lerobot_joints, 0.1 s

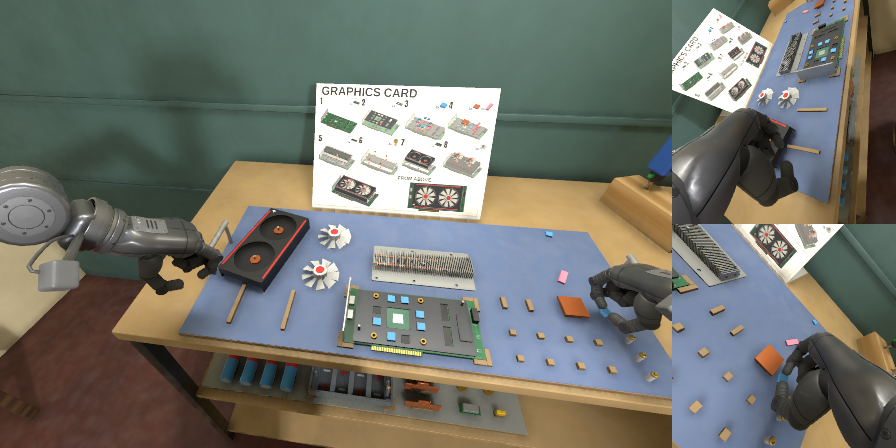R joints 96 82 -99 108 76 -44 18, 487 -387 44, 0 0 -100, 97 25 0, 3, tips 18 34 106, 18 59 108, 7 45 63, -10 42 56, -22 42 51. L joints 69 84 -55 123 99 -60 -14, 405 287 123, 0 0 -100, -64 77 0, 10, tips 17 -29 107, 18 -65 108, 7 -43 74, -10 -40 66, -22 -39 60. Torso joints 205. Base. Camera 145 12 516, 73 12 -68, 14 -99 -2
{"right_j1.pos": 95.8, "right_j2.pos": 81.7, "right_j3.pos": -98.9, "right_j4.pos": 108.3, "right_j5.pos": 75.6, "right_j6.pos": -44.2, "right_j7.pos": 17.9, "right_grip.pos": 3, "right_thumb_x.pos": 18.4, "right_thumb_y.pos": 33.7, "right_thumb_z.pos": 105.9, "right_index_x.pos": 18.2, "right_index_y.pos": 58.7, "right_index_z.pos": 108.0, "right_middle_x.pos": 6.5, "right_middle_y.pos": 44.7, "right_middle_z.pos": 62.5, "right_ring_x.pos": -10.0, "right_ring_y.pos": 42.0, "right_ring_z.pos": 56.5, "right_little_x.pos": -21.7, "right_little_y.pos": 41.5, "right_little_z.pos": 51.4, "left_j1.pos": 68.7, "left_j2.pos": 83.6, "left_j3.pos": -55.5, "left_j4.pos": 122.6, "left_j5.pos": 98.8, "left_j6.pos": -60.2, "left_j7.pos": -13.6, "left_grip.pos": 10, "left_thumb_x.pos": 17.4, "left_thumb_y.pos": -29.2, "left_thumb_z.pos": 106.6, "left_index_x.pos": 17.5, "left_index_y.pos": -64.6, "left_index_z.pos": 107.7, "left_middle_x.pos": 6.6, "left_middle_y.pos": -43.0, "left_middle_z.pos": 73.9, "left_ring_x.pos": -10.2, "left_ring_y.pos": -40.4, "left_ring_z.pos": 65.8, "left_little_x.pos": -21.7, "left_little_y.pos": -38.7, "left_little_z.pos": 59.8, "t1.pos": 204.8, "forward.pos": 0.0, "left.pos": 0.0, "turn_left.pos": 0.0}

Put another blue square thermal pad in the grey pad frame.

{"right_j1.pos": 97.6, "right_j2.pos": 71.4, "right_j3.pos": -101.0, "right_j4.pos": 107.8, "right_j5.pos": 63.2, "right_j6.pos": -48.9, "right_j7.pos": 40.6, "right_grip.pos": 0, "right_thumb_x.pos": 17.4, "right_thumb_y.pos": 37.7, "right_thumb_z.pos": 104.9, "right_index_x.pos": 19.2, "right_index_y.pos": 53.2, "right_index_z.pos": 105.2, "right_middle_x.pos": 6.5, "right_middle_y.pos": 44.7, "right_middle_z.pos": 62.4, "right_ring_x.pos": -10.1, "right_ring_y.pos": 42.2, "right_ring_z.pos": 56.3, "right_little_x.pos": -21.0, "right_little_y.pos": 41.0, "right_little_z.pos": 51.4, "left_j1.pos": 68.6, "left_j2.pos": 83.6, "left_j3.pos": -55.6, "left_j4.pos": 122.5, "left_j5.pos": 98.7, "left_j6.pos": -60.0, "left_j7.pos": -13.7, "left_grip.pos": 10, "left_thumb_x.pos": 17.4, "left_thumb_y.pos": -28.9, "left_thumb_z.pos": 106.7, "left_index_x.pos": 17.3, "left_index_y.pos": -64.5, "left_index_z.pos": 107.6, "left_middle_x.pos": 6.6, "left_middle_y.pos": -43.1, "left_middle_z.pos": 74.0, "left_ring_x.pos": -10.2, "left_ring_y.pos": -40.4, "left_ring_z.pos": 65.1, "left_little_x.pos": -20.5, "left_little_y.pos": -38.7, "left_little_z.pos": 59.2, "t1.pos": 205.6, "forward.pos": 0.0, "left.pos": 0.0, "turn_left.pos": 0.0}
